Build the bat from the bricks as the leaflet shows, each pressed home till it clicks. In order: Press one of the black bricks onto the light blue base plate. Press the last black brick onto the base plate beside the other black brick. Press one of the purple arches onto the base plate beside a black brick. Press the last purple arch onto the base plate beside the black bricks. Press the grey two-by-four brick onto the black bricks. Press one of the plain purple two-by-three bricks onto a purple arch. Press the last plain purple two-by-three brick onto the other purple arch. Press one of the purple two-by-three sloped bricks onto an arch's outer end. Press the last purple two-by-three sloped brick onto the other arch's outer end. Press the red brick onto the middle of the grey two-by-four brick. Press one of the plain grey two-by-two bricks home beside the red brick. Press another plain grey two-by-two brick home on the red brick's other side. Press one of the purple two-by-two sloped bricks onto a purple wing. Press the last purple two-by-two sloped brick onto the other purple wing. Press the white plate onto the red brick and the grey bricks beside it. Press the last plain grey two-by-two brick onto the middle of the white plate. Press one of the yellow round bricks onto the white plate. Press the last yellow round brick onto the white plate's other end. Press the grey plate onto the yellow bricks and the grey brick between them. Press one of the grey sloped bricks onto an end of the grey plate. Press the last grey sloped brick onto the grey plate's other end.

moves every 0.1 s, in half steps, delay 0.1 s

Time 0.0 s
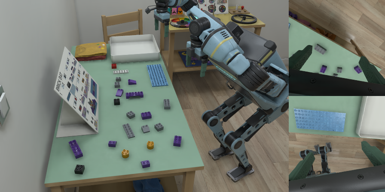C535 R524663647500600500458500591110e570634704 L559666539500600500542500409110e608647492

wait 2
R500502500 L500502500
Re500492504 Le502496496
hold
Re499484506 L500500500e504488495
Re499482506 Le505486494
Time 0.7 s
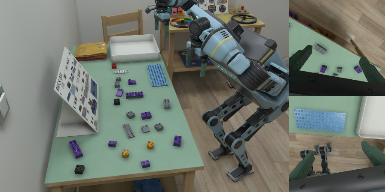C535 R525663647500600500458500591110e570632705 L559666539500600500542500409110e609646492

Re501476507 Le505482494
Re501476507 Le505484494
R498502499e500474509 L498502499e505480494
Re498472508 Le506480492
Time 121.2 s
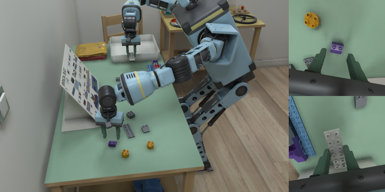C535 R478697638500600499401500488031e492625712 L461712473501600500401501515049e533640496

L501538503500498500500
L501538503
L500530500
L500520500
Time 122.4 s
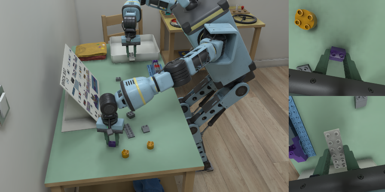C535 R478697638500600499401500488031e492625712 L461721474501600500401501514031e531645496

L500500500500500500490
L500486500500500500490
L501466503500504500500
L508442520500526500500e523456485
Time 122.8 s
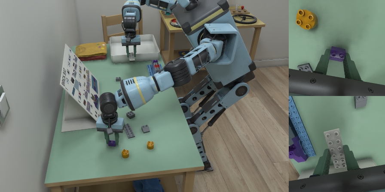C535 R478697638500600499401500488031e492625712 L461719474501600500401501514031e532644496

L521426544500550500500
L535442570500560500500
L543472590501560498500
L547490603501562498500
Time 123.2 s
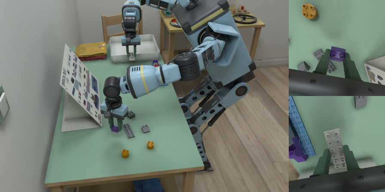C535 R478697638500600499401500488031e492625712 L466707485500600499412501548031e540635491

L549492613501564498500
L552490617501566498500
L554488618503566499500e516486495
L552490617503566499500
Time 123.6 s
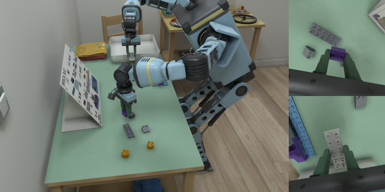C535 R478697638500600499401500488031e492625712 L477705509500600498445501583031e548633487

L554490622501568498500
L554492622501568498500
L555490620501566498500e472486517
L555492620501566498500e461478525
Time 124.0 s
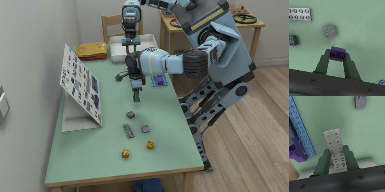C535 R478697638500600499401500488031e492625712 L489702535500600499492501600030e547630488

L552490621502568501500e452476534
L553492619501568498500e444476542
Re501494498 L553490619501566498500
L553490619501566498500
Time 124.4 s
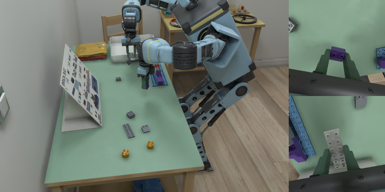C535 R478697638500600499401500488031e492625712 L500700561499600498541502591030e538625495

L553490619502566501500
L553494619503568499500
R500500500 L549492618501568498500
L546498607501566498500e437488601
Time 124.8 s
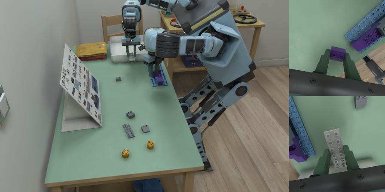C535 R478697638500600499401500488031e493624712 L512698586499600499580502560030e522620511

L541506594502566501500
L529522568502556501500
L516540537501540498500
L505544513501524498500
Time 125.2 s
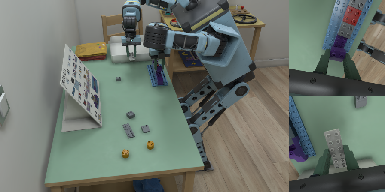C535 R478697638500600499401500488031e493624712 L519701604498600500598502519030e510620531

L501534503
L500518500
L500506500
hold
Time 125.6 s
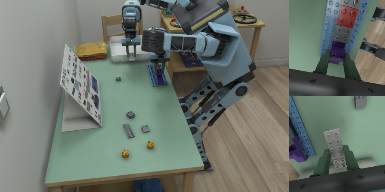C535 R478697638500600499401500488031e493624712 L520707605499600500599501512030e507625534

hold
L500504500
L500506500
L500508500
L498508499
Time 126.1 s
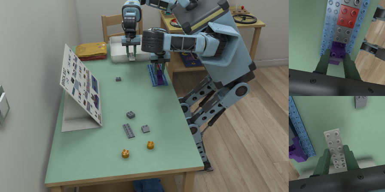C535 R478697638500600499401500488031e493624712 L520708605499600500599501512030e507626534

L500506500
L500504500
L500504500
L500504500
hold
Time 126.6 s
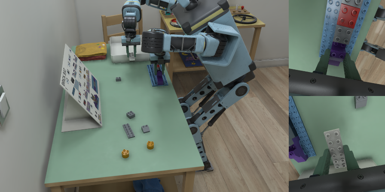C535 R478697638500600499401500488031e493624712 L520709605499600500599501512030e507627534

hold
L500510500
L500516500
L500518500e497506505
L501520498
L501522498
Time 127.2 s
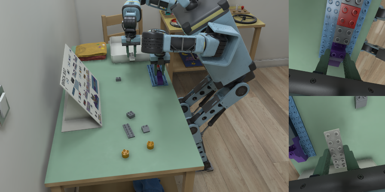C535 R479697638500600499401500488031e493624712 L520710605499600500599501512030e507627534

hold
L501514498
L501506498
L501504498
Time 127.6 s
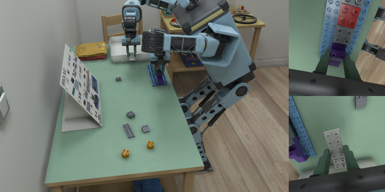C535 R479697638500600499401500488031e493624712 L520710605499600500599501512030e507627534

hold
hold
L501504498500500500518
hold
hold
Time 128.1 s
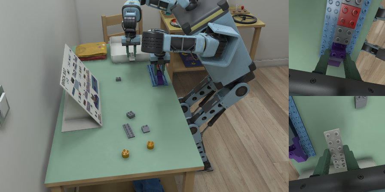C535 R478697638500600499401500488031e493624712 L520710605499600500599501512040e507627534

hold
L500486500
L500462500
R508500497 L498448495500498500500
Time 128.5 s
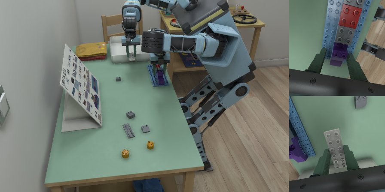C535 R478697638500600499401500488031e493624712 L520708605499600500599501512048e507627534

R524502492 L492448485500494500500e519464474
R551502483 L477464455500490500500e531474446
R580504473 L461486421500486500500
R600506464e493488463 L449504395500482500500
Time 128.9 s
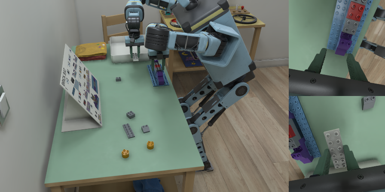C535 R486697635500600499401500488031e492623710 L516699598499600500598501517048e512620527

R606506461e492482452 L445512389500482500500
R602506465 L445514389500484500500
R588504470 L446514391498484499500
R570510476 L446514391498482499500e561520439
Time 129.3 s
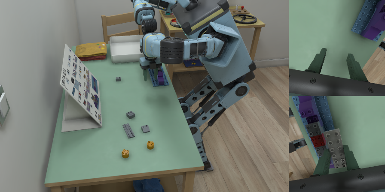C535 R508698628500600499401500488031e491620700 L505701574499600501595501530048e526624505

R547522485 L445514390500482500500e561514448
R527528491 L445514390499482502500
R511524496 L446512391497484501500
R502512501 L445510393497484501500
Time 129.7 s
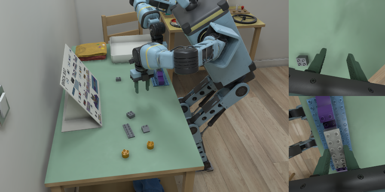C535 R517703625500600499401500488031e489622692 L493705550499600500591501543048e539629493

L447514394500482500500e527514482
L451516405500482500500e517510488
L459520420500482500500e507508495
L473522447497486501500e501508498
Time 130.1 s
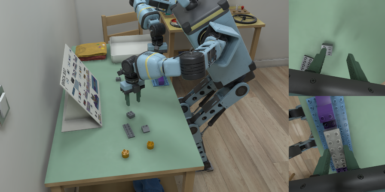C535 R517704625500600499401500488031e489623692 L482708528500600500584500554048e545632488

L486524473497490501500
L495518493500494500500
R500500500
hold
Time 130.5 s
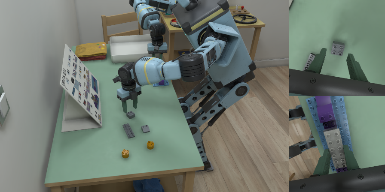C535 R517704625500600499401500488031e489623692 L479712523500600500580500559048e545634488

hold
R503502499 L502520501499498502500
R503504499500498500500 L503538504499496502500
R503506499 L504540502500496500500
R503504499 L500532500
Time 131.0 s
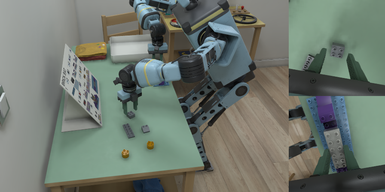C535 R518704625500600499401500487031e489623691 L480716523499600500580501561048e544636488

R503504499 L500524500
L499514502
R500502500 L500506500
R500502500 L500502500
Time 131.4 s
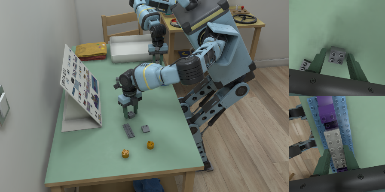C535 R518705625500600499401500487031e489624691 L480721523499600500579501561048e543638489

hold
hold
hold
R499500502500500500500
hold
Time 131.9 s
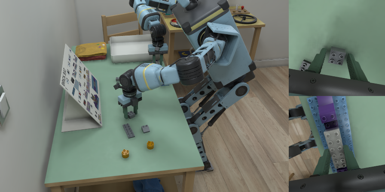C535 R518705625500600499401500487031e489624691 L480721523499600500579501561048e543638489

R500502500
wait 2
R500510500 L500500500500500500460
R500518500 L500500500500500500460
R500526500 L500500500500500500460
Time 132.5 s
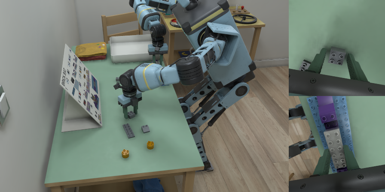C535 R518705625500600499401500487031e489624691 L480721523499600500579501561044e543638489

R500532500 L498502499500500500469
R500532500
hold
R502516501
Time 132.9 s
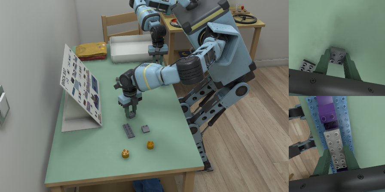C535 R518707625499600499401499487031e489625691 L480721523499600500579501561030e543638489

R501502503e502494501
R502498501
hold
hold
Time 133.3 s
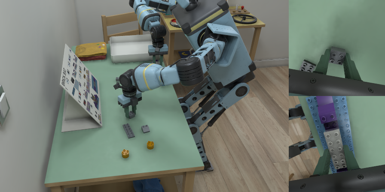C535 R518706625500600499401500487031e489624691 L480721523499600500579501561030e543638489

hold
hold
hold
R498500499500500500518
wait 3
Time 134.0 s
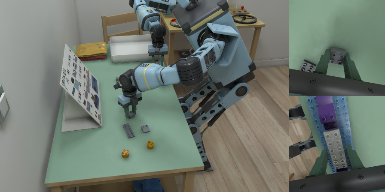C535 R518706625500600499401500487049e489624691 L480721523499600500579501561030e543638489

R500486500 L500492500e496490503
R500462500 L500474500
R489454499 L503446508500502500500
R470464497 L510420520500508500500
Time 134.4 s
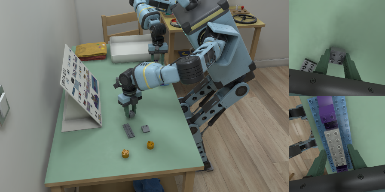C535 R518703625500600499401500487049e489621691 L479719523499600500579501561030e543636489

R438478490 L519418547500514500500
R407488486 L532448585501516498500e488470512
R388492483 L539474611499516497500
R379494483e496514498 L544480620498514499500
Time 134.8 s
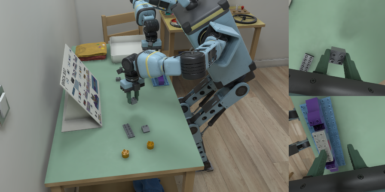C535 R506697623500600499401500487049e490621695 L484704534499600500584501554030e544631489

R379494483e495514491 L545484618500514500500
R378492480e494514479 L547484619502516501500
R386492482e494518472 L546484620503516499500
R397496483e494516466 L544484620503514499500
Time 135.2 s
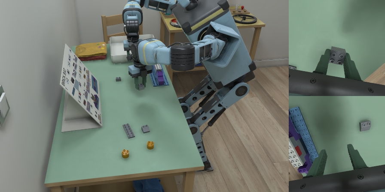C535 R480695619501600499401501487049e489624693 L494700559499600499590502544030e534626497

R419498487 L545484618501514498500
R449496491 L545482618500514500500e435472588
R474498494 L545484618500516500500e438472599
L545484618502516501500e445476602
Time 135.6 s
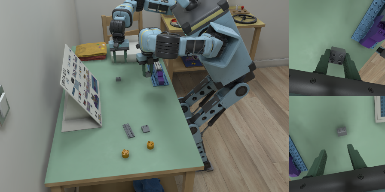C535 R462694616501600500401501487049e488627687 L503697585499600499594501534030e520620513

R498502499 L546484616503514499500e453482609
L543484612501514498500e462484610
R500500500 L539492602500514500500e470492603
L533504587502516501500e477502591
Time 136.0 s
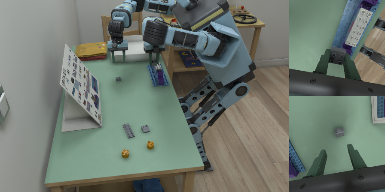C535 R461695616500600499401500487049e488627687 L513693611499600499597501523030e509616537

L523520562503514499500e484510568
L511538532501510498500e487520540
L502542510e489524517
L499530502502502501500e494516504
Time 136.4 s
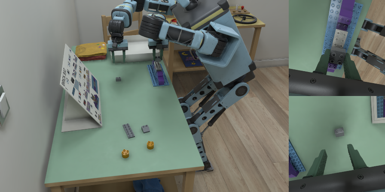C535 R461694616500600499401500487049e488627687 L518698625500600499599500513030e505619553

L500516500e497510501
hold
hold
hold
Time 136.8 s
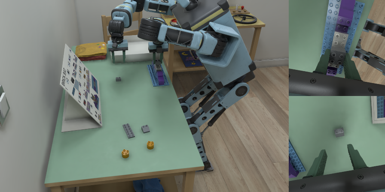C535 R461694616500600499401500487049e488627687 L518702625499600500599501513030e504620553

hold
L500502500
L500504500
L500504500
L500504500
